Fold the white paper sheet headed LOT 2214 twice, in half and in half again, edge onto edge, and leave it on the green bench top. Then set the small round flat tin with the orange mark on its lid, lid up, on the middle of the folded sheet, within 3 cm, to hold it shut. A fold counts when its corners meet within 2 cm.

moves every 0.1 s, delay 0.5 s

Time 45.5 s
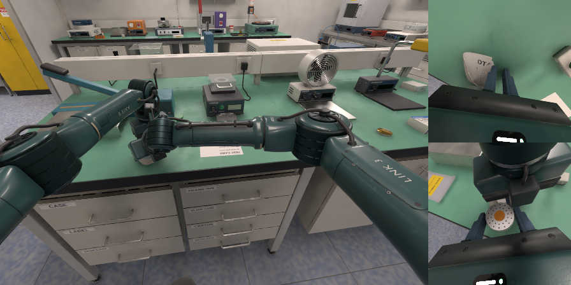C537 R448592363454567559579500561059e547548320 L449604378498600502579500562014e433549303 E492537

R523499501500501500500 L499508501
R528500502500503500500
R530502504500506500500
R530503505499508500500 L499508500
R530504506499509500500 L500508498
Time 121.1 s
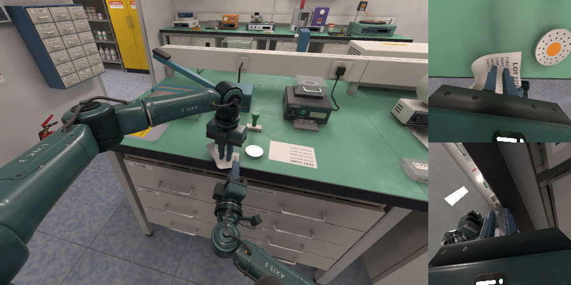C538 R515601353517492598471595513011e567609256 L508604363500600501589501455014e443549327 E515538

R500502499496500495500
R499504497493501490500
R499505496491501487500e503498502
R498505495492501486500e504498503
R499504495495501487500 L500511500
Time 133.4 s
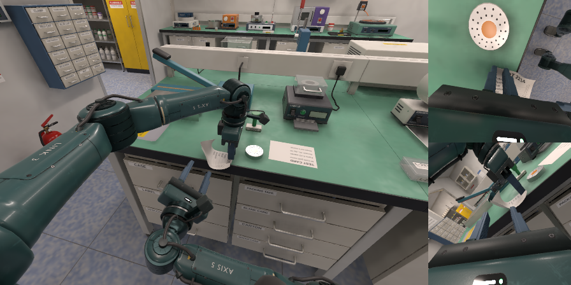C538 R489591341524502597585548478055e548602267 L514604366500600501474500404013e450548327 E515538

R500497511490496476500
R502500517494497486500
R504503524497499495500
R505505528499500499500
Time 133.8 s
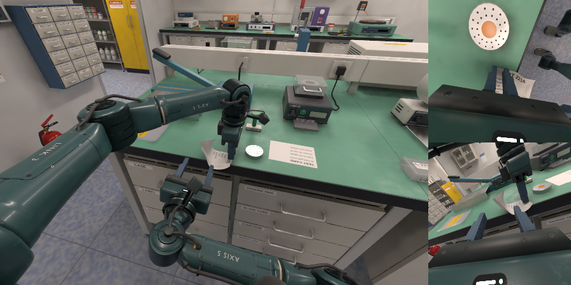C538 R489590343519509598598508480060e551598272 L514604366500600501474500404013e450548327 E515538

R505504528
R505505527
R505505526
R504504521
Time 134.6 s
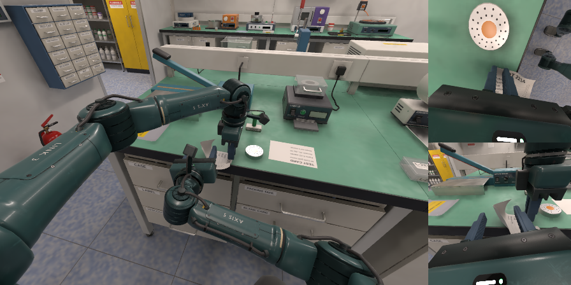C538 R492591362518514597597483485060e551591279 L514604366500600501474500404013e450548327 E515538

hold
R501501501500500500460
R500501504500500500460
R499501506500500500460
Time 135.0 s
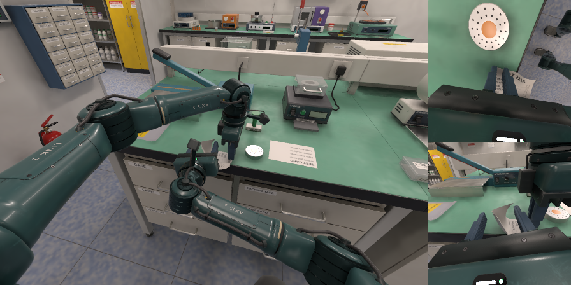C538 R492592366517514597597483485060e551590280 L514604366500600501474500404013e450548327 E515538

R499501504500500500460
R500501502499500500460
hold
hold
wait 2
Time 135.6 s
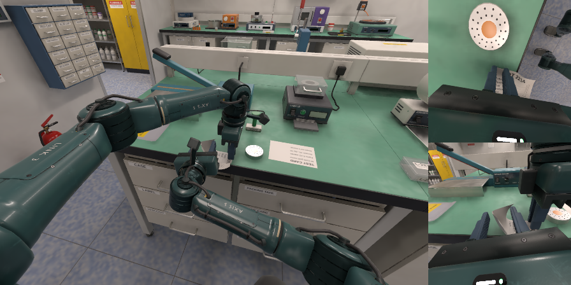C538 R492592367517514597597483485037e550589280 L514604366500600500474500404013e450548327 E515538

hold
hold
hold
R504499499503503507500
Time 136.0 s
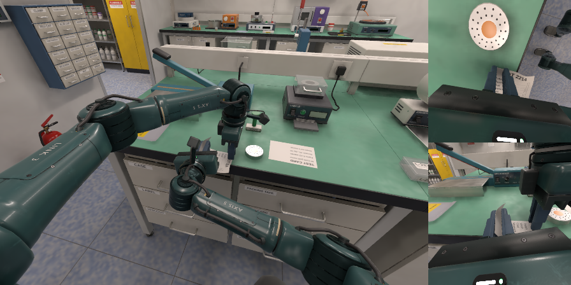C538 R492592367517515597597483485003e550589281 L514604366500600501474500404013e450548327 E515538

R508497497505506516500
R511498495507508525500
R514500494509509532500
R515505494510509536500
R515508494509509539500
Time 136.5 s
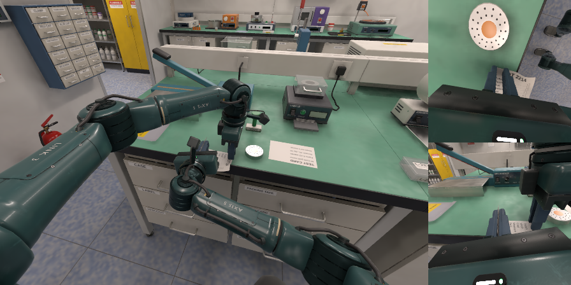C538 R492591367518514597598484485002e550590280 L514604366500600501474500404013e450548327 E515538

R514512495507509541500e498513485
R513516496506509541500e497512485
R512518497507509541500
R510518499506509537500
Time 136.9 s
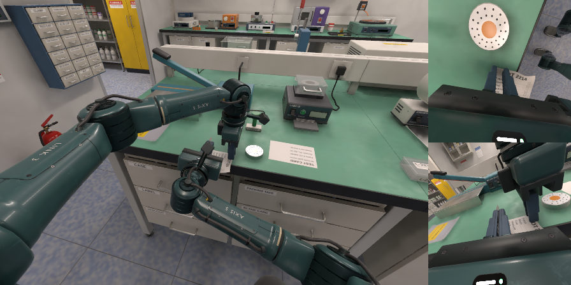C538 R498591365524511596593527474002e550595275 L514604366500600500474500403013e450548327 E515538

R506515499505508531500
R503511500504506523500
R501507500503503513500
R500504501501501505500
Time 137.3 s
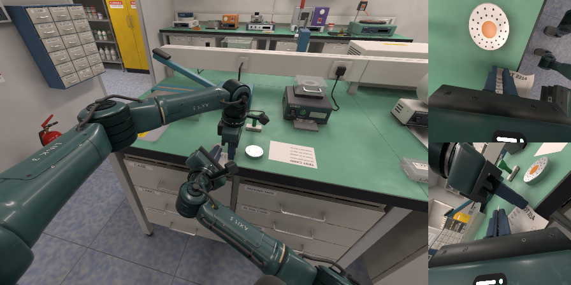C538 R504595363529516594555578470002e549601268 L514604367500600501474500403013e450549327 E515538

R500502501
hold
hold
R500500501 L500502500
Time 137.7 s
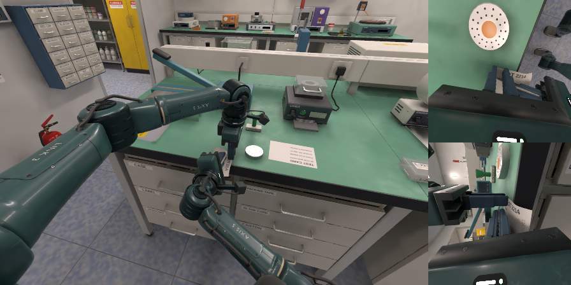C538 R506600362531521593515595473002e546604264 L514604366500600501474500403013e450549327 E515538

R500499501 L500497500
R500499500500500501500 L505492499
R502499499 L510488498500499499500
R505500499501500502500 L511484498500496500500
R507501499501501502500 L508481499500490500500
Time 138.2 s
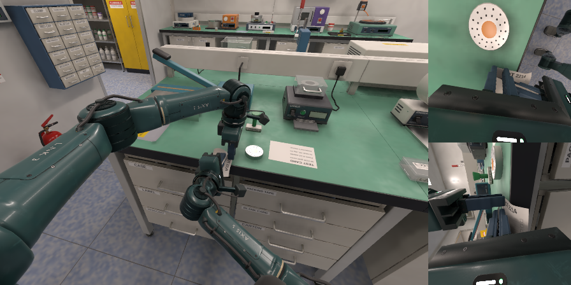C538 R506600362531521593513596474002e546604264 L514604366500600500474500403013e450548327 E515538

R508500498501501502500 L502481502500478500500
R508500498501501502500 L495484506500465500500
R506502498500500503500 L489490508499455500500
R504502499500500503500 L485496508499449500500
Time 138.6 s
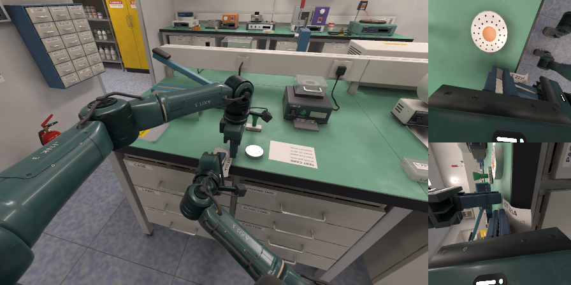C538 R507600362531521593512596474002e547604263 L516600366500600500475500403013e452546327 E515538

L484501507500447501500
R501501500 L486504506500449501500
L488506505499453500500
R500501500 L492508503499460500500
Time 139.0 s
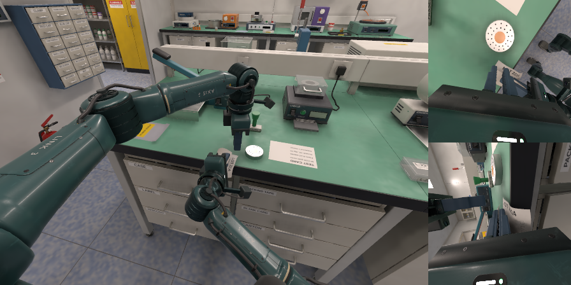C538 R510600361531521593508597475002e549605262 L516592367500600500515500401013e452543327 E515538

L495510501500472500500
L498509500500484500500
L499505500500493500500
hold
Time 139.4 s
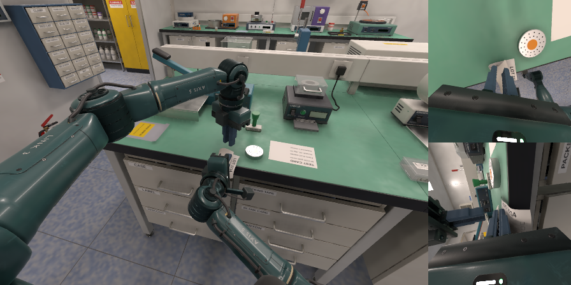C538 R511600361531522593506597475002e549606262 L509593370500600501580501440013e448544327 E515538

hold
L500501500500500500500
hold
R500501499
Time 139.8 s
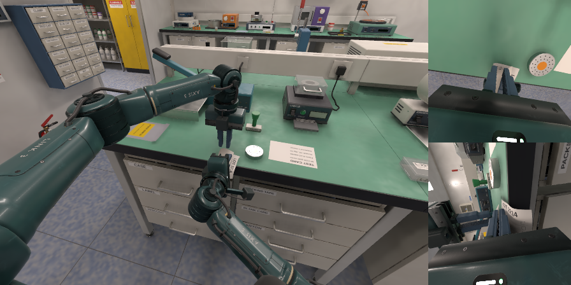C538 R511600361531522593506597475002e549606262 L508597370500600500596500473013e446546327 E515538

hold
hold
hold
L505496498500500500486
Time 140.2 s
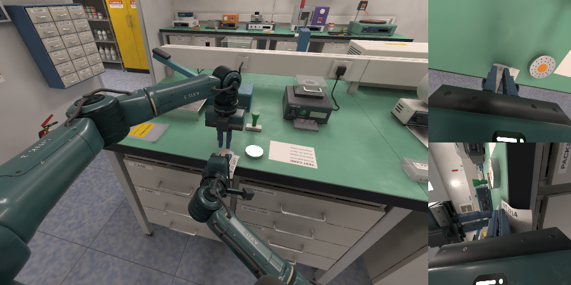C538 R511600361531522593506597475002e549606262 L508597370500600500597500474013e446546327 E515538

L510492495
R500501500500500500500 L517493492
L521498489
L523504488
L520509490
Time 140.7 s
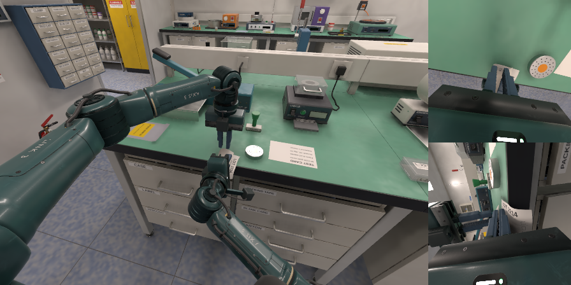C538 R511600361531522593506597475002e549606262 L508597370500600500597500474013e447546327 E515538

L513513494
L507514497
L503513499
L501513500
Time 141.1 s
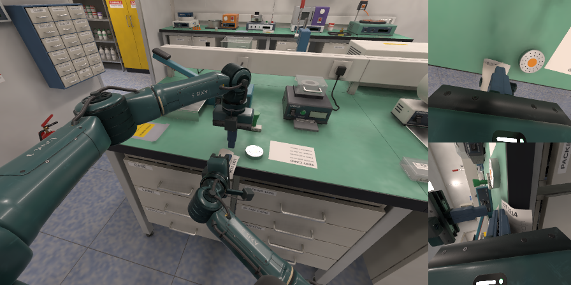C538 R511600361531521593506597476002e549606262 L516595366500600501597500474000e453545327 E515538

L500513501
L500512501
R501500500500501500500 L500507500
R503499499
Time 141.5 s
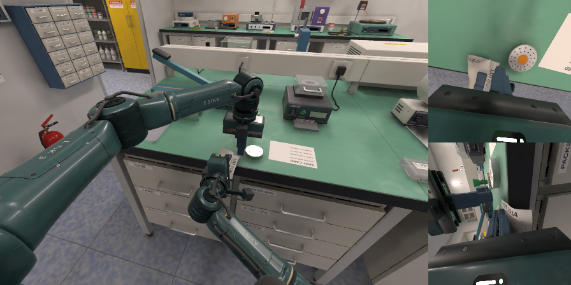C538 R511600361531521593506597476002e549606262 L521600364500600501597500474000e456548326 E515538

R505499499500502500500
R508499499500503500500
R509500499500504500500
R509501498500504500500
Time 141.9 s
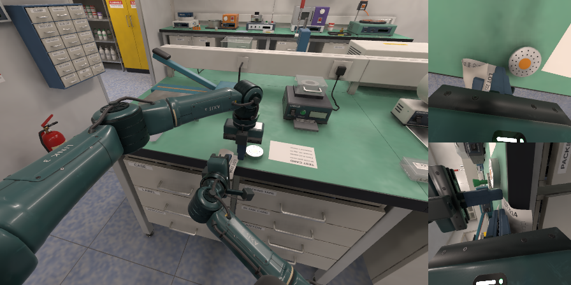C538 R511600361531521593506597476002e549606262 L521604364500600501597500474000e456549326 E515538

R507501499
R506501500500503500500
R505502500
hold
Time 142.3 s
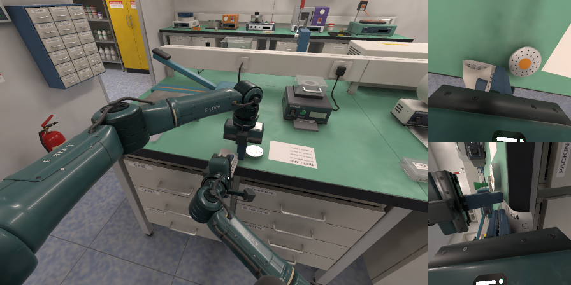C538 R513600360534521592506597475002e550606261 L521604364500600501597500474000e456549326 E515538

R505501500
hold
hold
R502502501497502500500
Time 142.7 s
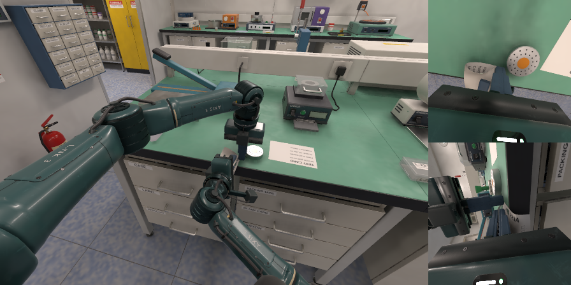C538 R515600360536521591505597476002e549606261 L522604364501600501597499474000e456549326 E515538

R500503501496502501500
R500504501495501502500
R500504501495500502500
R500504501 L498501501
L499496501
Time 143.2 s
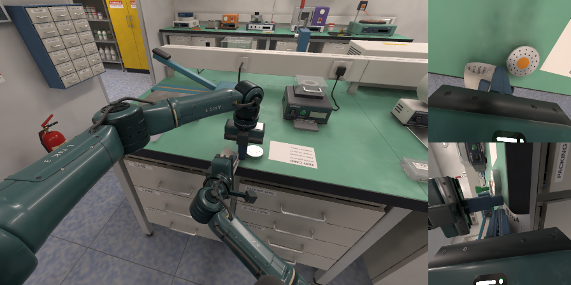C538 R515600359536521591505597475002e549606261 L522604364501600501597499474000e456549326 E515538

L501489501
L502482502
L499478504
L493478507
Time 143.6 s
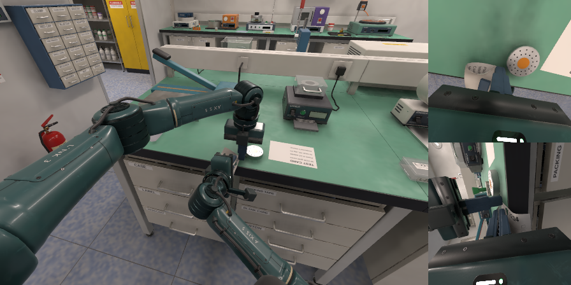C538 R514600360536527589502595470002e548606262 L522604364501600501597499474000e456549326 E515538

L486485510
L482492510
L483501508
L487506505
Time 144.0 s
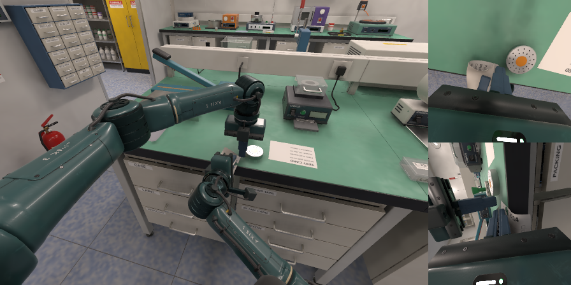C538 R514600360536527589502595470002e548606261 L522598365500600501597500474000e457546326 E515538

L492509503
L496508501
hold
L500502501
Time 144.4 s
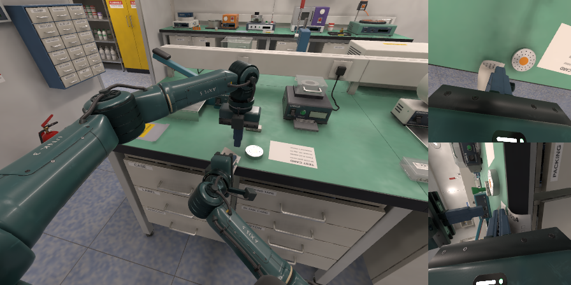C538 R514600360536527589502595470002e548606261 L516592368500600501597500474000e452544327 E515538

L500501501
hold
hold
L501502497
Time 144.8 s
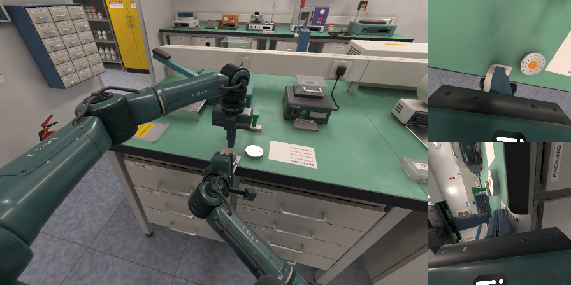C538 R514600360536527589502595470002e548606261 L512596369500600501597500474000e450545327 E515538

L501504494
L500507495
L500509499
L500510501
L499512502
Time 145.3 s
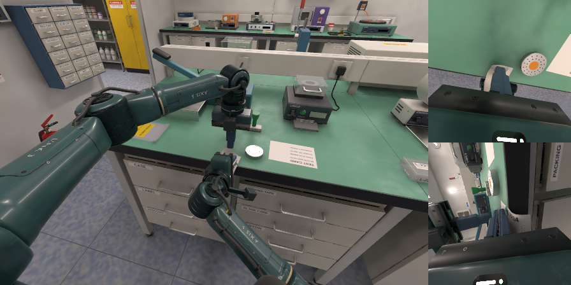C538 R514600360536527589502595470002e548606261 L512596369500600501597500474000e450545327 E515538

L498514502
L499514501
L500509502
L500506502
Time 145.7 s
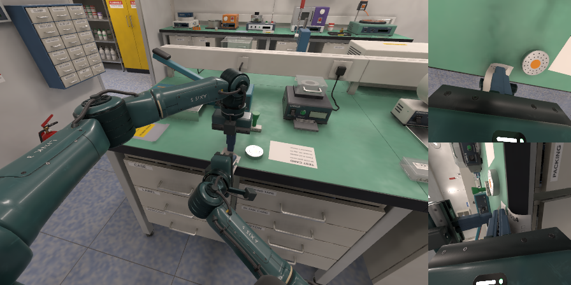C538 R514600360536527589502595470002e548606261 L513598368501600501597500474000e449547327 E515538

L499505501
hold
hold
hold
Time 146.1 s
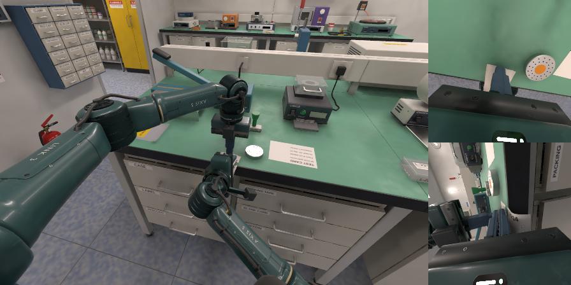C538 R515600360536527589502595470002e548606261 L512603369500600501597500474000e450549327 E515538

R500502501499499500512 L499507501
R500500501499498500500 L499509501
R500500501500498500500 L500507501
R501501500500499500500 L500507501
R500500499500500500500
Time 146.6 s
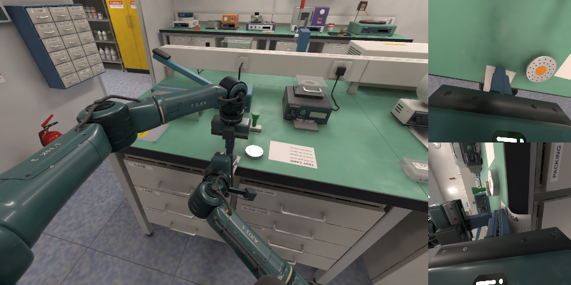C538 R515600360537527589502595470002e548606262 L512603369500600501597500474000e450549327 E515538

R499500498501500499500
R497499495503500499500
R496499491504500499500
R495500485505500498500
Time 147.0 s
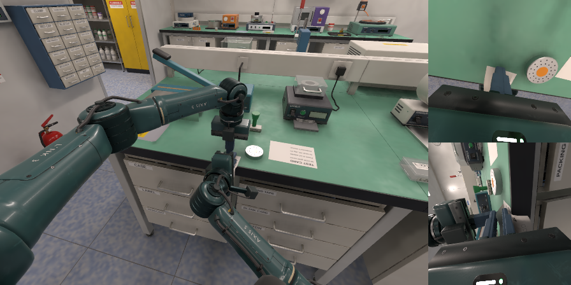C538 R515599360534526590503596471014e549606262 L512604369500600501597500474000e450549327 E515538

R493501479506500497500
R492500475506500497500e508506491
R491500474506500498500e509505494
R492500475506500498500e506505492
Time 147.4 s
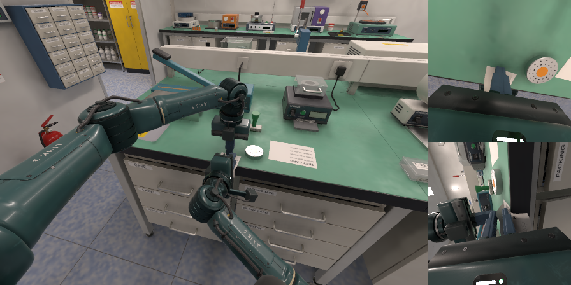C538 R514599357535522591505597475014e549607260 L512604369500600501597500474000e450549327 E515538

R492501478506500497500
R494501484505500498500
R496501491503500499500
R498501496
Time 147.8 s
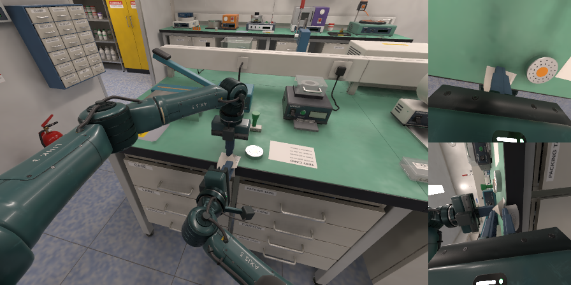C538 R510598346536512593508598484014e552610256 L512604369500600501597500474000e450549327 E515538

hold
hold
hold
hold
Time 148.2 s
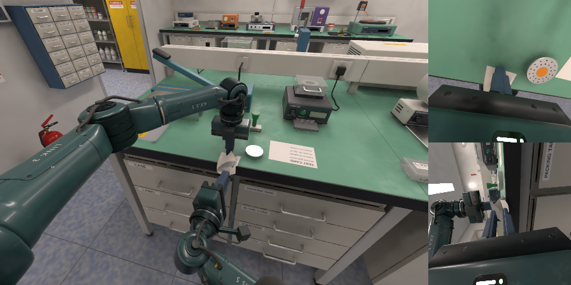C538 R508598339536504593511599492014e553611252 L512604369500600501597500474000e450549327 E515538

hold
R501500502
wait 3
R494503502501499502540e500497506
R487505504503498505540e496496508
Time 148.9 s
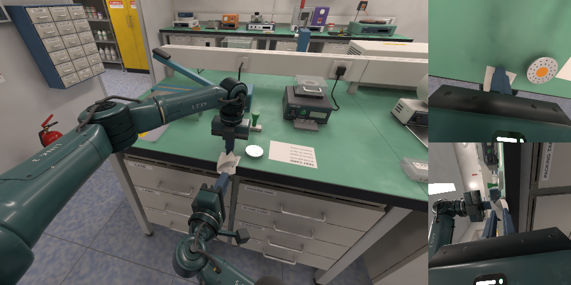C538 R508598339536504593511599491014e553611252 L512604369500600501597500474000e450549327 E515538

R481507506504497507540e493494510
R479508509505497508534e492492514
R488506517504498506500e497490519
R499505523e501490517
R505503527500499501500
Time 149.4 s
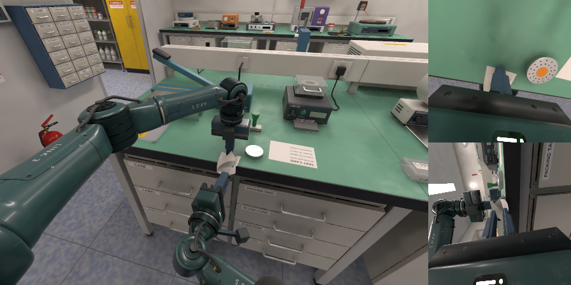C538 R505599339535503594508599494026e552610254 L512604369500600501597500474000e450549327 E515538

R507502526
R507501521
R505501514
R502501507
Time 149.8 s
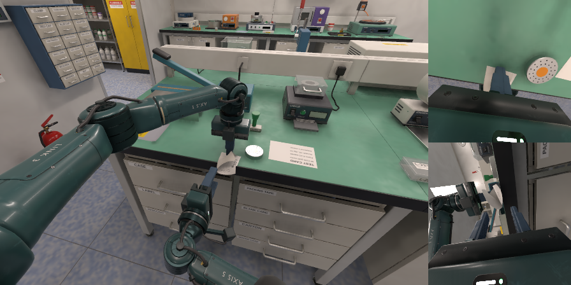C538 R500602346532500595500600500060e550606261 L512604369500600501597500474000e450549327 E515538

hold
R501501501
hold
hold
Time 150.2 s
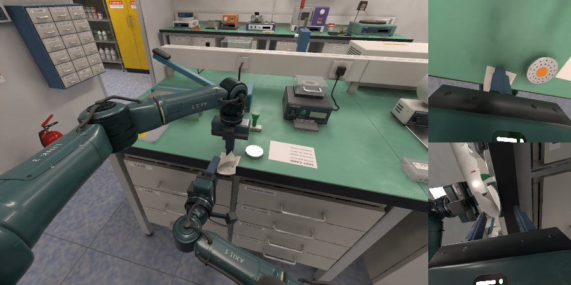C538 R502602354531500595500600500060e550604265 L512604369500600501597500474000e450549327 E515538

hold
R502502500500500500460
R504503500500500500460
R504503500500500500460
R502503500
hold
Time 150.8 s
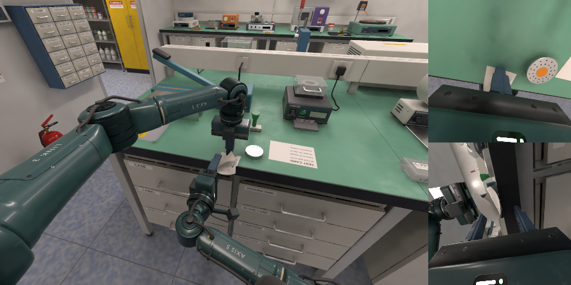C538 R503602355531500595500600500060e551604265 L512604369500600501597500474000e450549327 E515538

R499502501499500500460
R499502501499500500460
R499501500500500500467
R499501500
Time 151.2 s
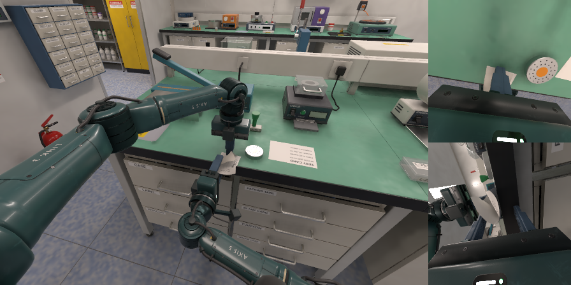C538 R504603355531500595500600500051e552604265 L512604369500600501597500474000e450549327 E515538

R499501501
hold
hold
hold
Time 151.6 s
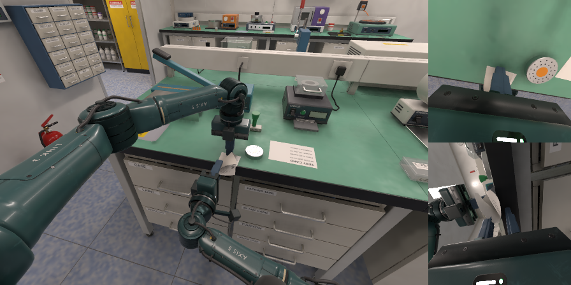C538 R503603355531500595500600500012e551604264 L512604369500600501597500474000e450549327 E515538

L499501500
L500494500
L501486500
L501480499
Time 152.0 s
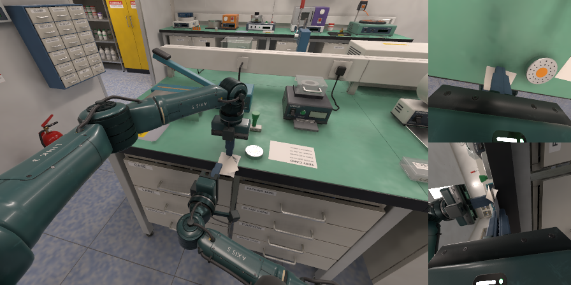C538 R503604355531500595500600500002e551604264 L512604369500600501597500474000e450549327 E515538

L501479496
L501480493
L501485490
L501491489
L500497493
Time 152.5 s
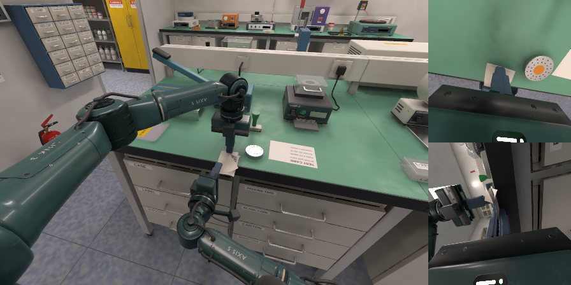C538 R503603355531500595500600500002e551604264 L512597369500600501597500474000e450547327 E515538

L500499498
hold
hold
L504503505
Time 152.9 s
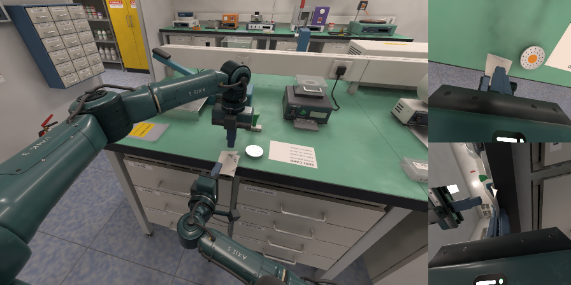C538 R503603355531500595500600500002e551604264 L513592365500600501597500474000e448544327 E515538

L507507510
L507512509
L504516505
L502516502
L501515501
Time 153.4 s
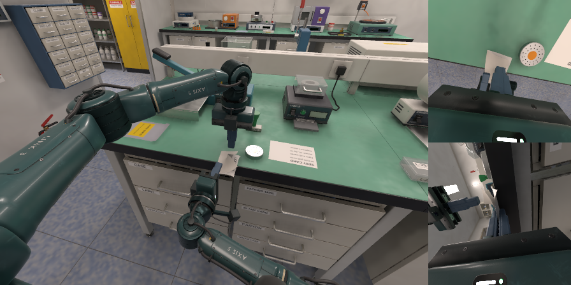C538 R503603355531500595500600500002e551604264 L513592365500600501597500474000e449544327 E515538

L501513501
L501513500
L501513500
L500512500
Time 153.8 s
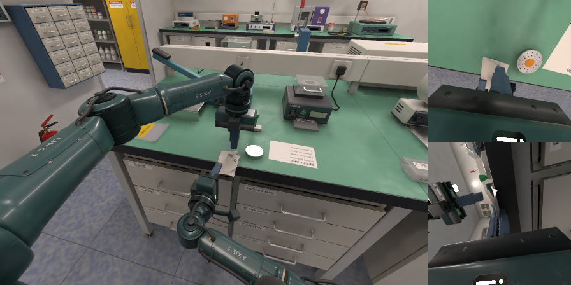C538 R503604355531500595500600500002e551604264 L515597368500600500597500474000e452546326 E515538

L500508500
hold
hold
R500501500500500500534
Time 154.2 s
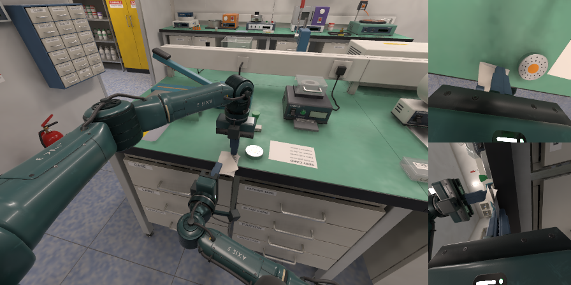C538 R503604355531500595500600500002e551604264 L516603368500600501597500474000e453549326 E515538

hold
hold
hold
hold
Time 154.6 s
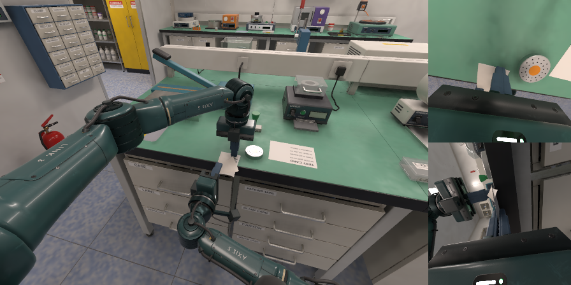C538 R503604355531500595500600500002e551604265 L516604368500600501597500474000e453549326 E515538

hold
R499500497
R497500490
R494500481
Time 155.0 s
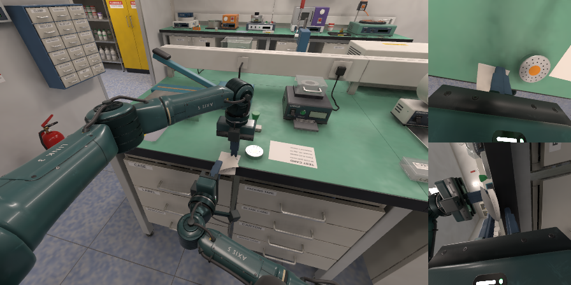C538 R503604355531500595500600500032e551604264 L516604368500600501597500474000e453549327 E515538

R491500473
R497498472499499498500
R510493477499497495500
R516491484498497495500e527503495
